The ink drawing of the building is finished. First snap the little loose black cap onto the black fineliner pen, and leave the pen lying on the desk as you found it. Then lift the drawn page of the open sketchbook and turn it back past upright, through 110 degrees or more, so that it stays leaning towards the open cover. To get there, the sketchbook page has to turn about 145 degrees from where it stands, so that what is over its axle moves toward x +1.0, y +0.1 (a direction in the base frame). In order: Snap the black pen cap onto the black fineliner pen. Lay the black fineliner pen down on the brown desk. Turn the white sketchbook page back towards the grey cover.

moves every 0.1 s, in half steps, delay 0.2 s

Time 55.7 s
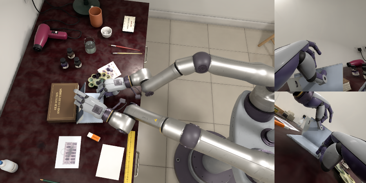C563 R470777387437576485426435482000t523549588i523556638m506536598r489531589 L450745373432544559557582506034t517487626i526411627m506464599r489469588

R500516497503500490500i499491497
R502518499502500489500i499490496
R503522498502500489500
R510524498i499490496
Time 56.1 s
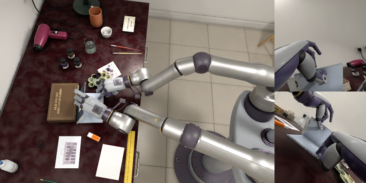C563 R470777387439578485424437482000t523549588i523555638m505536598r489531589 L450745373432544559557582506034t517487626i526411627m505464599r489469588

R517524496
R521524495i499490496
R523522494i499486495
R523522494i499485494
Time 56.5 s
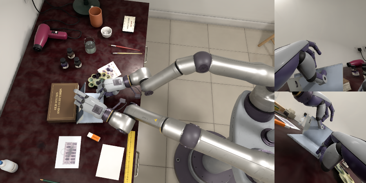C563 R471777387441579486423439482000t523549588i523557639m506536598r489531589 L450745373432544559557582506034t517487626i526411627m506464599r489469588

R523520494i499483493
Ri499482493
hold
R508522497i499482493
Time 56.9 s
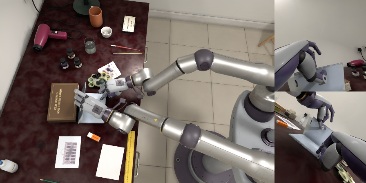C563 R474777386441579486423439482000t523549588i523558639m506536598r489531589 L450745373432544559557582506034t517487626i526411627m506464599r489469588

hold
Ri499485493
R510526498
R515526497
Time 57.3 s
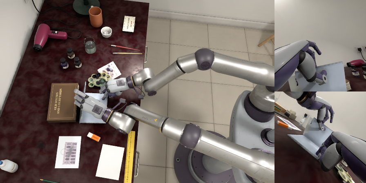C563 R475776386441579486423439482000t523549588i522552637m505536598r489531589 L450745373432544559557582506034t517487626i526411627m506464599r489469588

R519524496
R523524494
R523524494i499484493
R525524494i499484493
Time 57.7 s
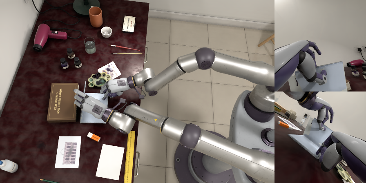C563 R476777386441579486423439482000t523549588i523553637m506536598r489531589 L450745373432544559557582506034t517487626i526411627m506464599r489469588

R527524493
R525526494i499484493
R527526493
R527526493
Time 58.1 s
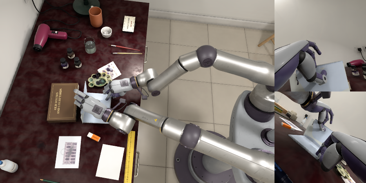C563 R480776386440579486423439482000t523549588i522551637m506536598r489531589 L450745373432544559557582506034t517487626i526411627m505464599r489469588

R527526493
R527526493i499487494
R526526492
R526526492
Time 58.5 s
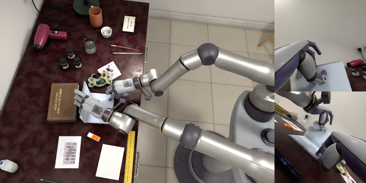C563 R483776385440579486423439482000t523549588i522551637m506536598r489531589 L450745373432544559557582506034t517487626i526411627m506464599r489469588

R527526493
R527526493
R527526493i499488495
R527526493
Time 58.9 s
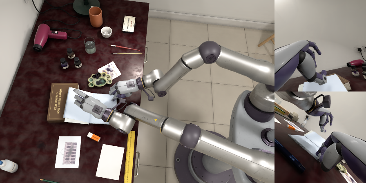C563 R487776384440579486423439482000t523549588i522550636m505536598r489531589 L450745373432544559557582506034t517487626i526411627m505464599r489469588

R524526493
R524526493
R520526493i499489495
hold
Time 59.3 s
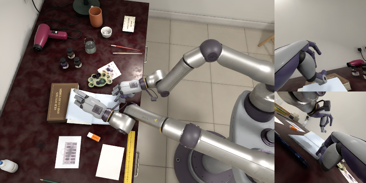C563 R491776384440579486423439482000t523549588i522551637m506536598r489531589 L450745373432544559557582506034t517487626i526411627m505464599r489469588

hold
R503512498 L517480483t500502504i500497506
R500496500i499489495 L537462462i500498506
R506468508 L548454447t500505509i500496509
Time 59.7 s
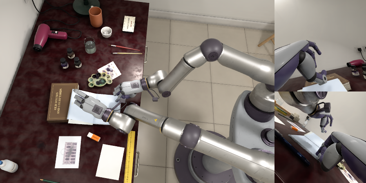C563 R492776384441579486423439482000t523549588i522551637m505536598r489531589 L450745373432544559557582506034t517487626i526411627m506464599r489469588

R514440517i499492496 L550462443497500500500t500505506i500498503
R530430528500502503500i500498499 L550464433497498500500t500504505i500494504
R545444537499504506500i500503501 L547472425494496499500t500500502i500499502
R558454547499504508500i500506503 L546476419493496497500t501504501i501494502
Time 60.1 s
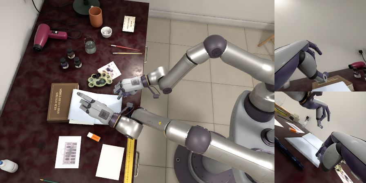C563 R494770385442581486422441481000t523548588i522545634m505536598r489531589 L459737363431544558557582506041t517493635i526406636m506464599r489469588

R567458553498506511500i501507503 L547478413492496499500t500501500i500500501
R569462556498506511500 L548480415493496500500t499506500i500495500
R572462557498506511500 L547480413493494500500t499501500i500499500
R570462558498506511500 L547480413493494497500t500507500i501494500
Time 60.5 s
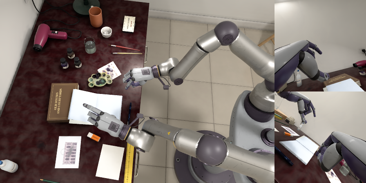C563 R505759395437577488425436485000t523548588i522550636m506536598r489531589 L469731345429546553557582504047t517496637i527401638m505464599r489469588

R569462556498506511500 L545482412493494497500t500502500i500498500
R570462558498508511500 L545482412492494499500t500507500i501493500
R567464553498506511500 L543482418493496500500t500510499i501493500
R544476535497504507500 L530486445494498499500t500510499i500493500
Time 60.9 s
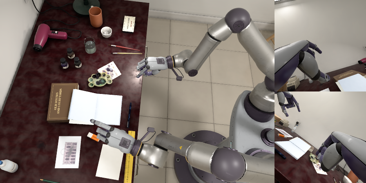C563 R520750407430571490430429489000t523549588i522552637m506536598r489531589 L479727326427549547557582503054t517501637i527397638m505464599r489469588

R516492513 Lt500507499i501493499
hold
hold
L500500500
